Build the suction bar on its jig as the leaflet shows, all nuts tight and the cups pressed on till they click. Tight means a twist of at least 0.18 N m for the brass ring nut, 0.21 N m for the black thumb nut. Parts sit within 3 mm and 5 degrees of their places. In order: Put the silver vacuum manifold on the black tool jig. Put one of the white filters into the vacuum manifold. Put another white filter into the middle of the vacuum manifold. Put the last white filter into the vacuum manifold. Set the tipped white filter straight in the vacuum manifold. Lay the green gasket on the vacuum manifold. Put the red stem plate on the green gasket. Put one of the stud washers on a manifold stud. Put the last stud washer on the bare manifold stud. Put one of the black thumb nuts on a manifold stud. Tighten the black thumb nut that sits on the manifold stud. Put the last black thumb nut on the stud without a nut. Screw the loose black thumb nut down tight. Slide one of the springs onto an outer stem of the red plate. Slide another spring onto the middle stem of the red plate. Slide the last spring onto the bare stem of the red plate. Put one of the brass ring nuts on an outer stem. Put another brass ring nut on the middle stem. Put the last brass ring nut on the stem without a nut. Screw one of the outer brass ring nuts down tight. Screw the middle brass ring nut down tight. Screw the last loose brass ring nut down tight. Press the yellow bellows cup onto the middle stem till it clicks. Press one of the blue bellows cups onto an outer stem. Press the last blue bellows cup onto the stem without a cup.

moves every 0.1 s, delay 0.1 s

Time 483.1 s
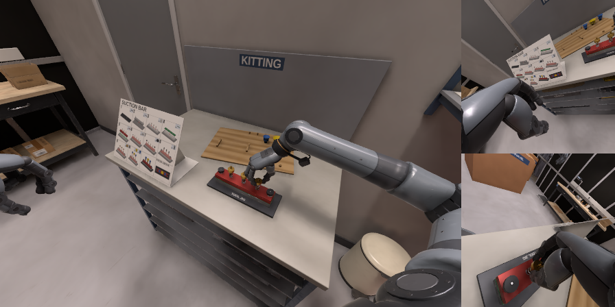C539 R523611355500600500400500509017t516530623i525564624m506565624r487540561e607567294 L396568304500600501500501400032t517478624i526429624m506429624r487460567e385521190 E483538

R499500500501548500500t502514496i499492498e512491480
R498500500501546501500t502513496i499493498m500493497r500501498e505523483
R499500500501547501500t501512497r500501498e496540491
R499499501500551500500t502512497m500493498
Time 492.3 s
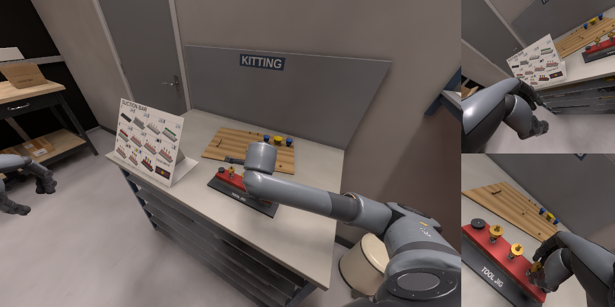C539 R523611356499600501539500592023t516526623i525566625m506566624r487541557e594588298 L396568304500600501500501400032t517478624i526429624m506429624r487460567e385521189 E483538

R502500498499451499500i500504500m500503500
R501500498500448500500t500497499e535467471
R500501499500448501500t500499500i500502500r500499503
R500500499500448501500m500501500r500499505
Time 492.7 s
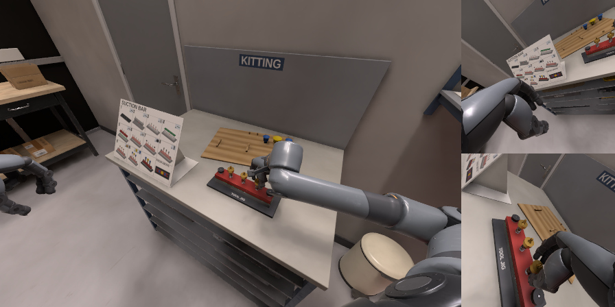C539 R523612356500600500461500592030t516523623i526570625m506570624r487541558e610574286 L395568304500600501500501400032t517478624i526429624m506429624r487460567e385521190 E483538

R500500500500449501500i500501500r500499506
R501500501500450501500r500500506
R502500501500450501500 L500500500
R501499500500449501500
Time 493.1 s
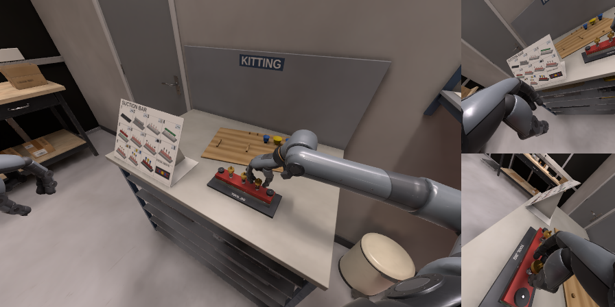C539 R523612356500600500413500549031t516523624i526571625m506571624r487540565e612565285 L396568304500600501500501400032t517478624i526429624m506429624r487460567e385521190 E483538

R501498500500448501500r500500501
R500498500500447501500
R500499500499448500500
R500499500499448500500t501501500
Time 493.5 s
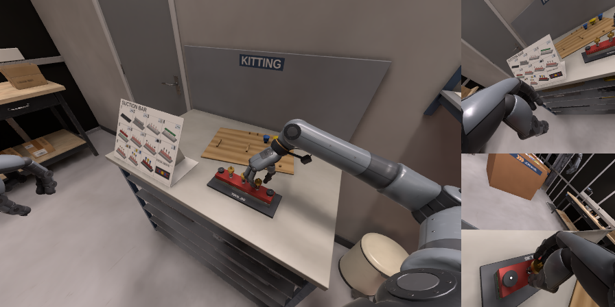C539 R524612356499600501403500474031t516523624i526571625m506571624r487540566e605570295 L395568304500600501500501400032t517478624i526429624m506429624r487460567e385521189 E483538

R500499500499447500500t501505500i500495500m500496501
R499499500500447499500e463500532
R499499500500462499500t500505500i500495500m500496500 L500500500
Rt499500500i500499500m500499500
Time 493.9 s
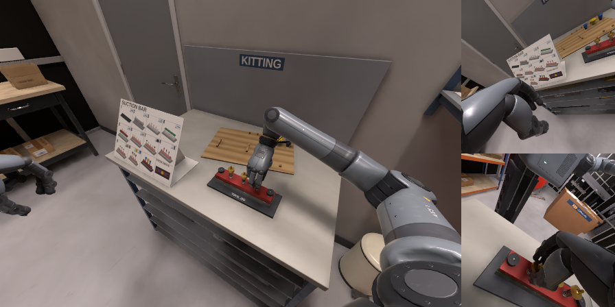C539 R524612356499600501447501415023t517527624i525567625m506568625r487540566e590573309 L396568304500600501500501400032t517478624i526429624m506429624r487460567e385521189 E483538

R501500499499511500500t501511497i500495499m500494498r500500499
R500500499500535500500t502523492i499489496m500488495r500500497
R500500499500548500500t503530488i499485495m500485493e535493473
R500499499500552500500t503526490i499487496m500487494r500500497
